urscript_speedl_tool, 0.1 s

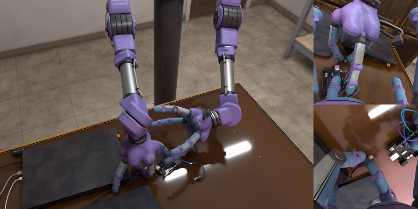R -47 885 510, 4 100 -5, 63 -7 -77, 7, tips 0 -13 178, 116 0 177, 1 13 179, -116 0 177. L 30 787 584, -93 7 -36, -21 -91 36, 195, tips 0 110 179, 110 0 179, 1 -105 181, -110 0 179. Camera 904, 0 73 69, 100 -1 0

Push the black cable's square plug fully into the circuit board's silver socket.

speedl(in_tool([0.000, 0.001, 0.000, 0.00, 0.00, 0.00]), a=5) # right
rq_move(255) # right
set_thumb([0.000, 0.000, 0.000]) # right
set_index([0.000, 0.000, 0.000]) # right
set_middle([0.000, 0.000, 0.000]) # right
set_ring([0.000, 0.000, 0.000]) # right
speedl(in_tool([0.001, 0.000, -0.001, 0.00, 0.00, 0.00]), a=5) # left
rq_move(0) # left
set_thumb([0.000, 0.000, 0.000]) # left
set_index([0.000, 0.000, 0.000]) # left
set_middle([-0.002, -0.010, -0.006]) # left
set_ring([0.000, 0.000, 0.000]) # left
